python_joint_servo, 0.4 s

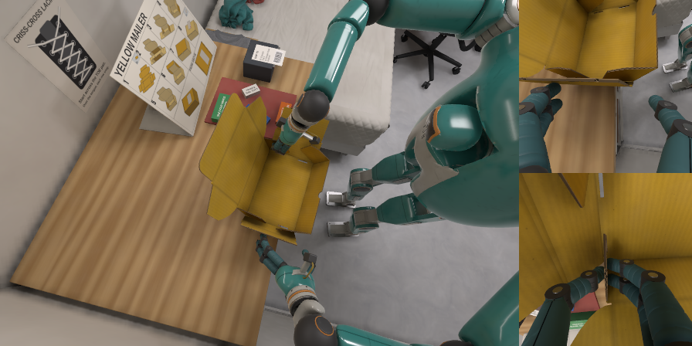R joints 93 34 -83 85 74 -78 0, 536 -46 66, 22 -8 -97, 30 95 -1, 0, tips 0 -7 145, 12 7 146, -12 7 146. L joints 43 57 -17 82 98 -82 -1, 521 275 101, 12 -66 -75, -93 19 -32, 115, tips 0 66 145, 12 -65 147, -12 -66 146. Torso joints 470. Base. Camera 615 307 741, -3 -35 -94, -100 -5 5
right.servo_j([1.630, 0.591, -1.451, 1.475, 1.298, -1.364, 0.004])
right.gripper.move(0.000)
right.move_thumb(0.000, -0.007, 0.145)
right.move_index(0.012, 0.007, 0.146)
right.move_middle(-0.012, 0.007, 0.146)
left.servo_j([0.754, 0.995, -0.293, 1.437, 1.717, -1.431, -0.025])
left.gripper.move(0.115)
left.move_thumb(0.000, 0.066, 0.145)
left.move_index(0.012, -0.065, 0.147)
left.move_middle(-0.012, -0.066, 0.146)
torso.move(0.470)
base.move(0.000, 0.000, 0.000)

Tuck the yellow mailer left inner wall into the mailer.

right.servo_j([1.622, 0.556, -1.544, 1.634, 1.046, -1.391, 0.321])
right.move_thumb(0.000, 0.017, 0.129)
right.move_index(0.012, -0.012, 0.136)
right.move_middle(-0.012, -0.011, 0.136)
left.servo_j([0.700, 1.042, -0.301, 1.681, 1.610, -1.353, 0.113])
left.gripper.move(0.126)
left.move_thumb(0.000, 0.075, 0.145)
left.move_index(0.012, -0.077, 0.146)
left.move_middle(-0.012, -0.074, 0.146)
